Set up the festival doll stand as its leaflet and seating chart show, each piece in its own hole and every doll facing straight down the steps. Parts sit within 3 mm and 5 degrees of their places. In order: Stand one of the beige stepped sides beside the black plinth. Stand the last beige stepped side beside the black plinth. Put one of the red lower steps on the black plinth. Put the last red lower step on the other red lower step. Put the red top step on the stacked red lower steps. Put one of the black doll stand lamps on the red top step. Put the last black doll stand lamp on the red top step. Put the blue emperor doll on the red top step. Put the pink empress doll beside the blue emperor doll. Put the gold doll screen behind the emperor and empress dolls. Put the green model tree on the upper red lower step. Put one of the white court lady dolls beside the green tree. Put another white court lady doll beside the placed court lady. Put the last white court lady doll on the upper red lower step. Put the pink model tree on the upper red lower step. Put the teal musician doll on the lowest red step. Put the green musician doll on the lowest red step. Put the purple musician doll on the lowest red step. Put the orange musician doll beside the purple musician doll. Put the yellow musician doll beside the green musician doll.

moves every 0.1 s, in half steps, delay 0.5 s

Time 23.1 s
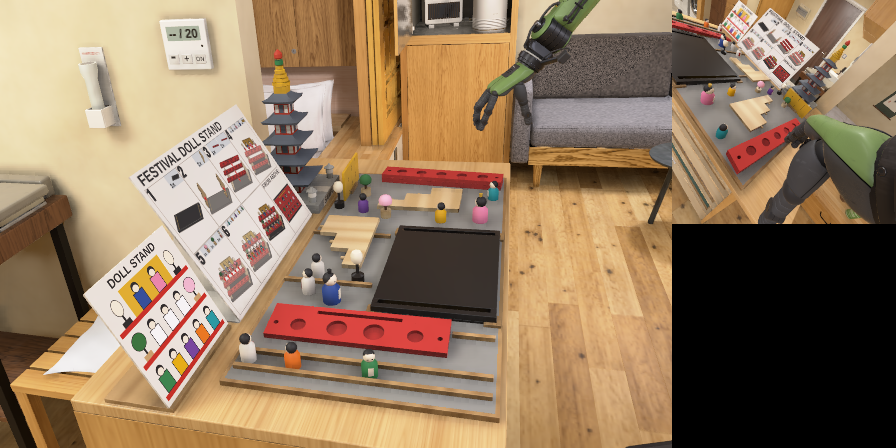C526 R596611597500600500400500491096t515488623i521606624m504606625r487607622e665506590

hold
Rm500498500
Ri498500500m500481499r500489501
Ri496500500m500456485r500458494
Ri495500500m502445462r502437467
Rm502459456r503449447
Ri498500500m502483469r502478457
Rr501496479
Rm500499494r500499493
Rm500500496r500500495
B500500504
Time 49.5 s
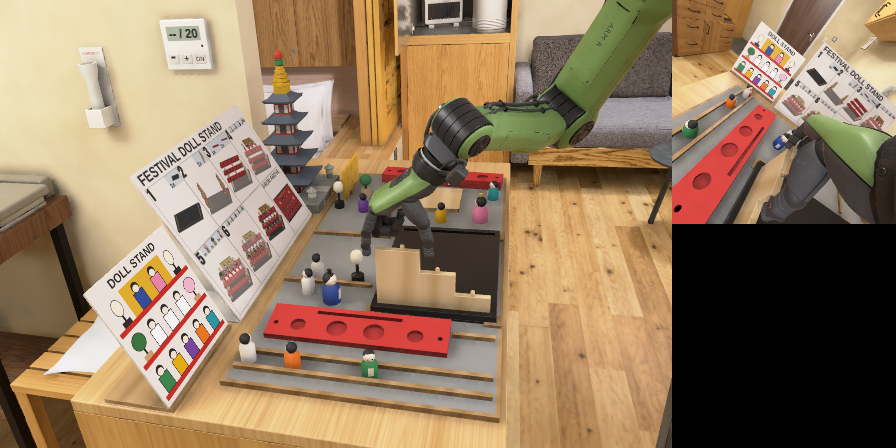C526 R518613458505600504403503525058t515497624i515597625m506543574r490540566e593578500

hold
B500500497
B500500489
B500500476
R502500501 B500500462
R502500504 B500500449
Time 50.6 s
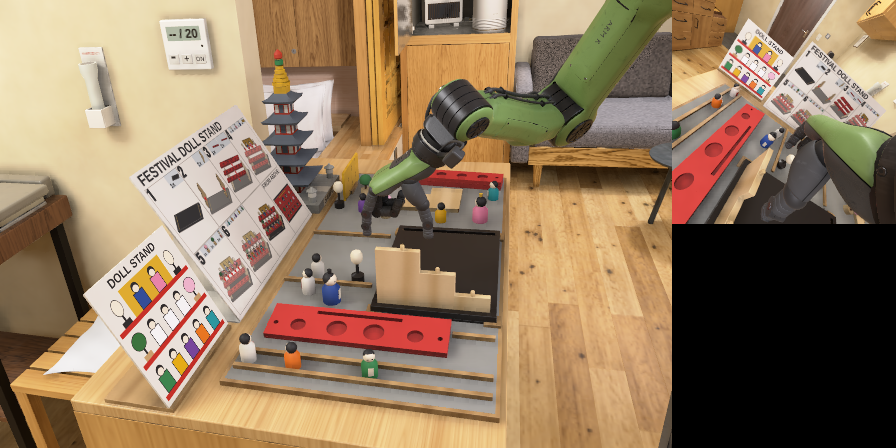C526 R520609469505600505406503533058t515497624i515597625m506543574r490540566e599577506

R500500500 B500500420
B500500423
B500500427
B500500434
B500500444
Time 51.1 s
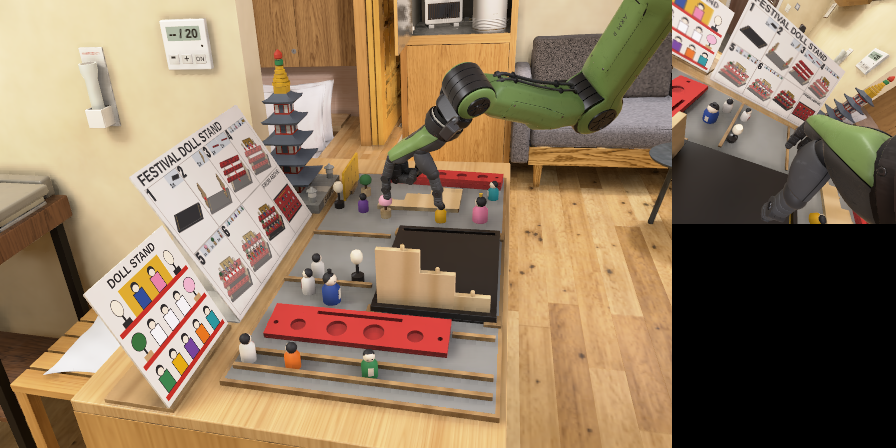C526 R532609503506600504417503556058t515497624i515597625m506543574r490540566e618577519

B500500455
R498500499 B500500467
B500500480
hold
R498498499
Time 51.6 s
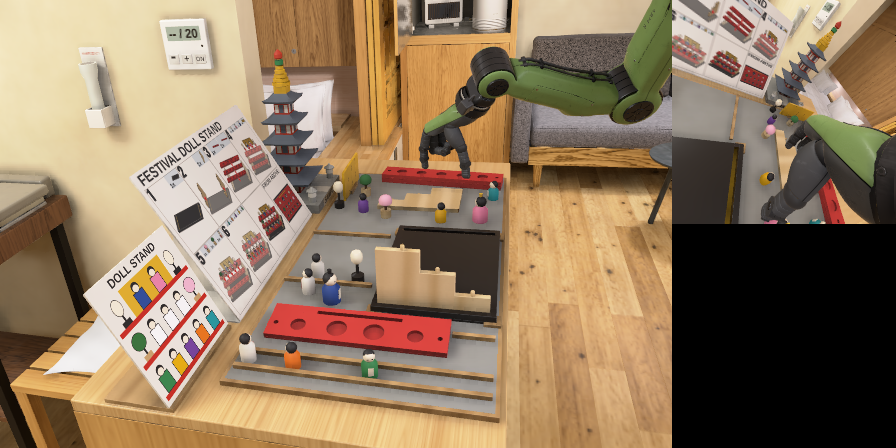C526 R553609533507600502434503575058t515497624i515597625m506543574r490540566e639577526

hold
hold
hold
R498478503500508500500t500499500i500501500
R493462510500520500500
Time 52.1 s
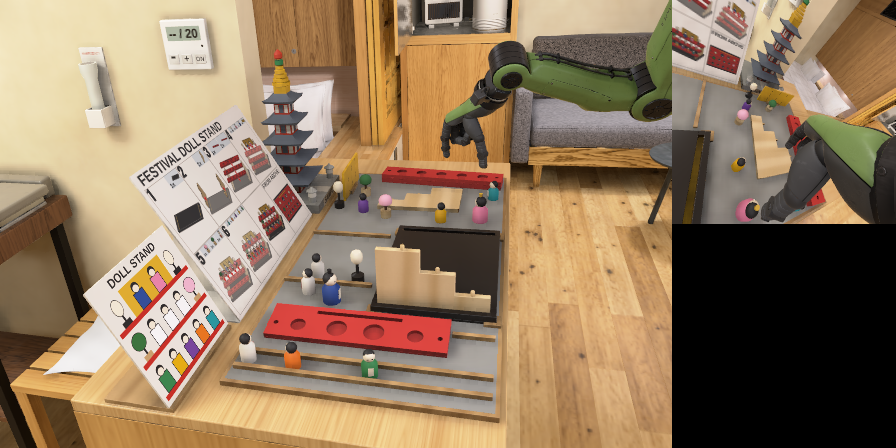C526 R561609541507600502441503581058t515497624i515597625m506543574r490540566e645577526

R482472526496536502500
R475498543491548503500
R471514553489556505500
R470520557491558506500
R476520556491560506500
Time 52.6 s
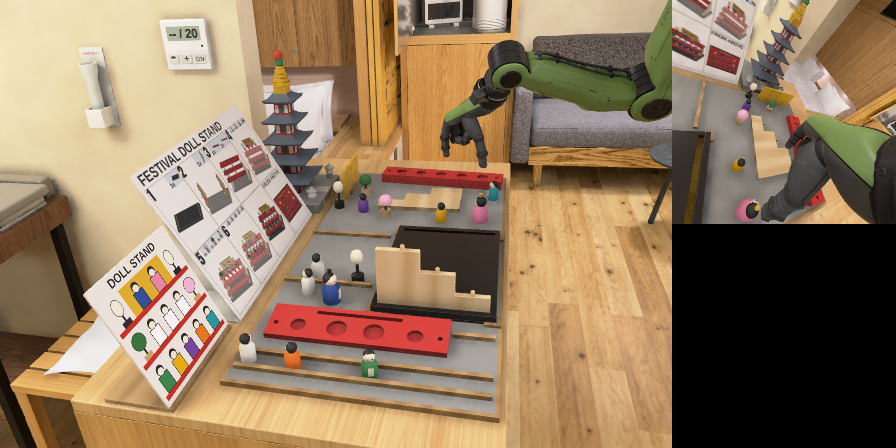C526 R561606541507600501444503583059t515496624i515597625m506543574r490540566e642577527

R483518554493560507500
R488518550494560505500
R490516549497560505500
R492514548497560505500
R495512545498560503500
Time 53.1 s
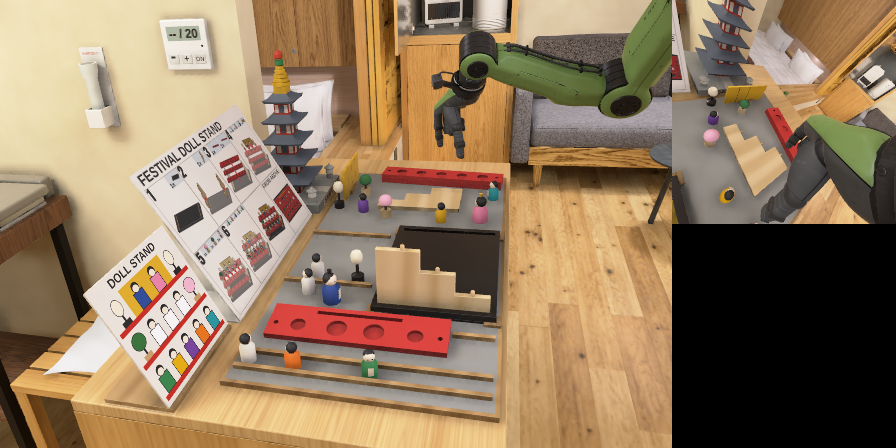C526 R554607553501600491486509599060t515496624i515598625m506543574r490540566e628574529

R499512540499560502500
R499510536499560502500
R501510530502560501500
R505508525502560501500
R510504521502558497500
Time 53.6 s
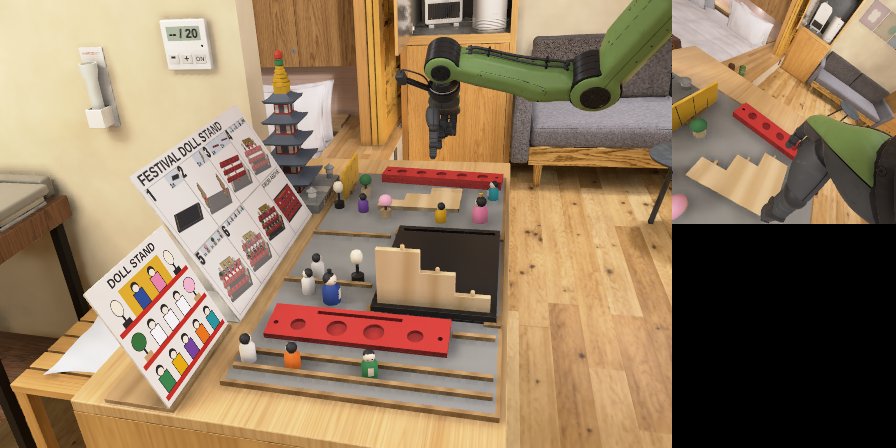C526 R550612565491599488539515591060t515496624i515598625m506543574r490540566e615570530

R512502521503560495500
R516498516505560493500
R519496508506560492500
R520492502507558490500
R521492498506558487500
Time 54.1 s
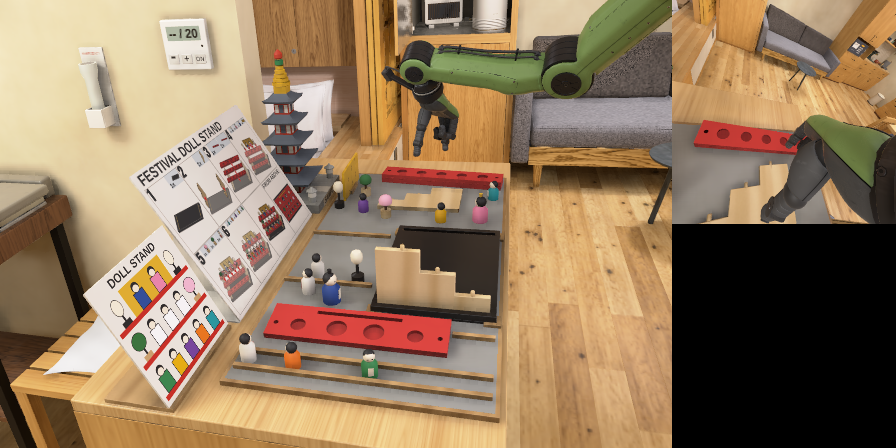C526 R550615573485599494580516558060t515496624i515598625m506543574r490540566e603562531

R523488491507556486500
R523484487507550486500
R521486488506540487500
R517488490505530489500
R510492492502518494500
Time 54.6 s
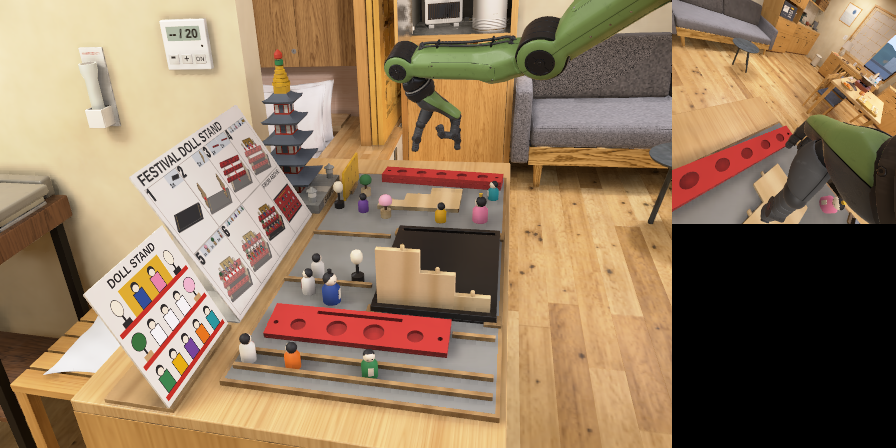C526 R554614576491599505599508509060t515496624i515598625m506543574r490540566e592552532

R505498496499506497500
hold
hold
hold
R500508500e501512498
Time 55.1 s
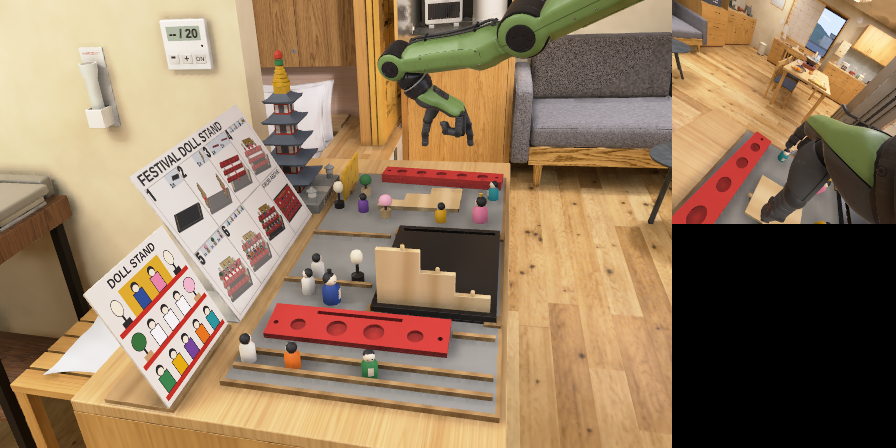C526 R559611574505599511597498474060t515496624i515598625m506543574r490540566e586544532

R500522500e501526498
R500538500e501540498
R498550499e498544499
R498560499e497546498
R498556499e498546499
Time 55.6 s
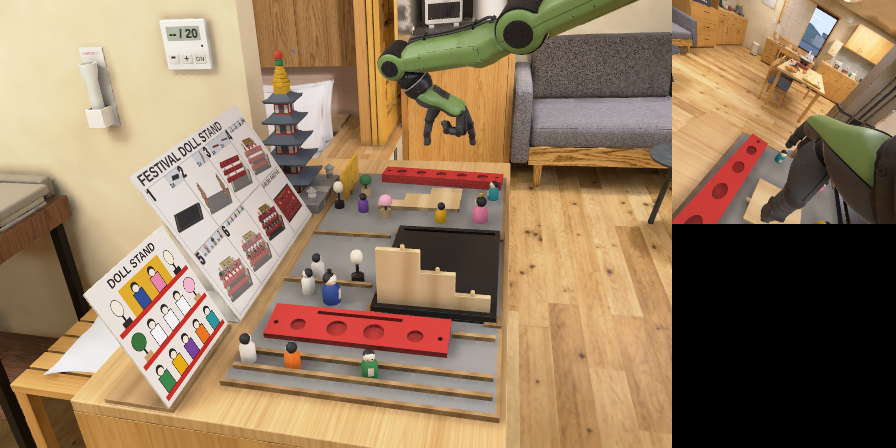C526 R560611574506599511596497472060t515496624i515598625m506543574r490540566e585543532

R500548500e500548500
R499544502e502548501
R499548502e500548500
R500544500e502548501
R500532500e504548501
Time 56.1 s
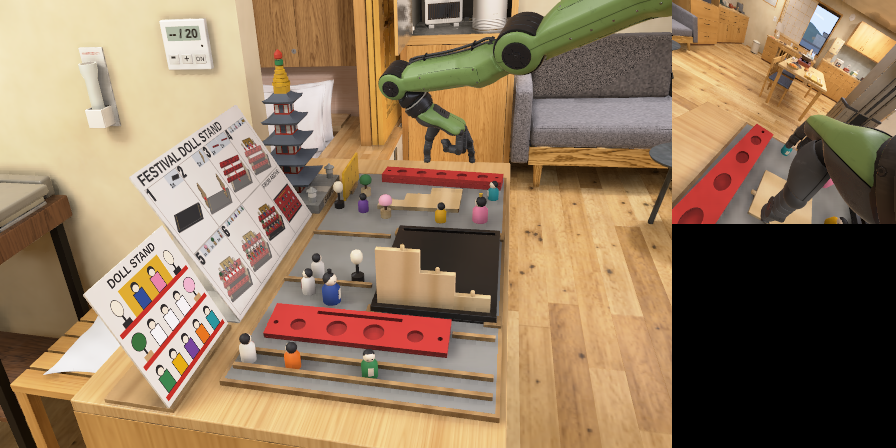C526 R560625574506599511596497472060t515496624i515598625m506543574r490540566e585555532

R500514500
hold
hold
hold
hold
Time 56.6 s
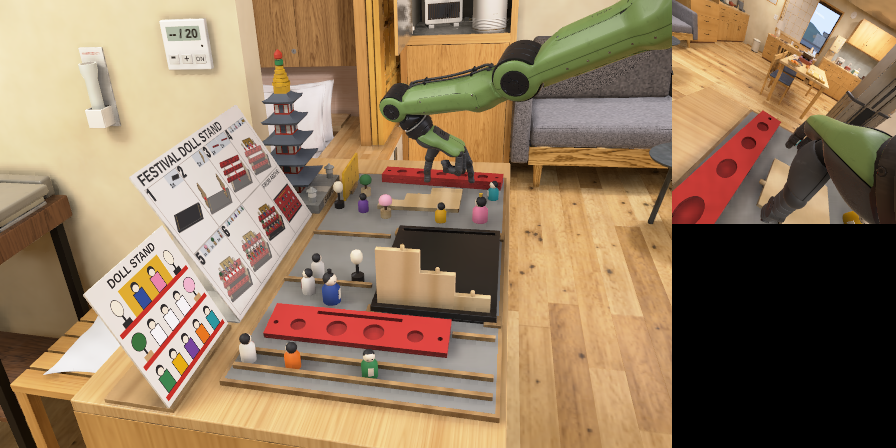C526 R560635574506599511596497472060t515496624i515598625m506543574r490540566e585567532

R495508497503498502500
R492514494508496503500
R495518494
R499518497503498502500
R498518499501500503500
